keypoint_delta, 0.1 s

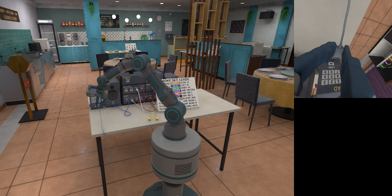R -427 597 1397, -33 93 17, -91 -26 -34, 18. Base. Camera 1511, 0 36 93, 100 1 0

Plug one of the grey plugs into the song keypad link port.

R490518523481495494513504506 B500500500
